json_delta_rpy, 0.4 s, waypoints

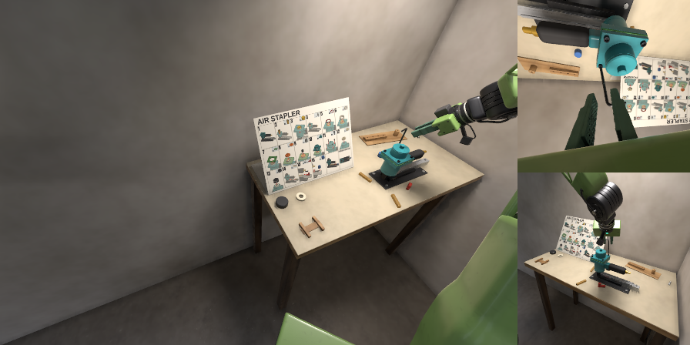R 858 -22 222, 29 55 -78, -93 37 -9, 23. Base. Head 23 45. Camera 15 227 692, 65 28 -71, 40 -92 0

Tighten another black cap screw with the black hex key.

{"arm": {"position": {"x": 2.8, "y": 13.1, "z": 6.1}, "rotation": {"roll": -17.1, "pitch": 4.3, "yaw": 27.5}, "grip": 0.21}}
